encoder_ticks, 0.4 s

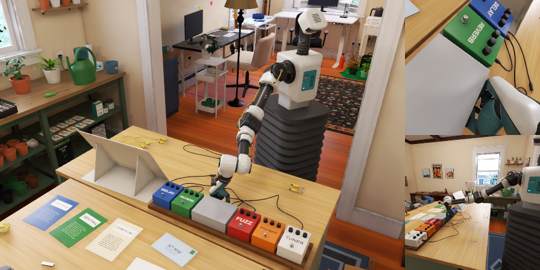R joints 34 46 41 28 -91 116, 371 -669 31, 38 25 -89, -77 -45 -45, 0, tips 19 34 107, 19 55 108, 7 45 65, -10 42 57, -21 41 52. Torso joints 430. Base. Camera 1424 -1264 1051, -80 37 -48, 42 91 0
2433,2574,2509,2368,1012,3370,0,19,34,107,19,55,108,7,45,65,-10,42,57,-21,41,52,430,0,0,2048

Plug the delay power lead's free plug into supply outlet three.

2394,2582,2561,2396,994,3393,0,18,37,106,19,54,107,7,44,70,-10,41,62,-21,39,56,430,0,0,2048
